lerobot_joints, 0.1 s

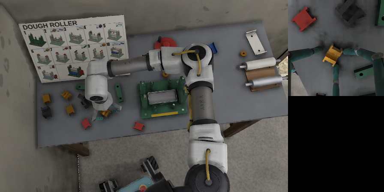R joints 82 34 -100 99 -101 76 -49, 466 -66 15, 0 0 -100, 43 -90 0, 49, tips 0 -40 199, 23 13 200, -23 13 200. Torso joints 371. Base. Camera 108 -70 1179, 28 -14 -95, -46 -89 0
{"j1.pos": 81.7, "j2.pos": 34.3, "j3.pos": -99.6, "j4.pos": 99.0, "j5.pos": -101.0, "j6.pos": 76.5, "j7.pos": -48.5, "grip.pos": 28, "thumb_x.pos": 0.0, "thumb_y.pos": -39.9, "thumb_z.pos": 199.3, "index_x.pos": 23.3, "index_y.pos": 13.5, "index_z.pos": 199.5, "middle_x.pos": -23.0, "middle_y.pos": 13.3, "middle_z.pos": 199.6, "t1.pos": 370.6, "forward.pos": 0.0, "left.pos": 0.0, "turn_left.pos": 0.0}

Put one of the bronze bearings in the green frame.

{"j1.pos": 81.7, "j2.pos": 34.3, "j3.pos": -99.6, "j4.pos": 99.0, "j5.pos": -100.9, "j6.pos": 76.5, "j7.pos": -48.5, "grip.pos": 16, "thumb_x.pos": 0.0, "thumb_y.pos": -26.4, "thumb_z.pos": 199.3, "index_x.pos": 13.3, "index_y.pos": 7.5, "index_z.pos": 199.5, "middle_x.pos": -13.0, "middle_y.pos": 7.3, "middle_z.pos": 199.6, "t1.pos": 370.6, "forward.pos": 0.0, "left.pos": 0.0, "turn_left.pos": 0.0}
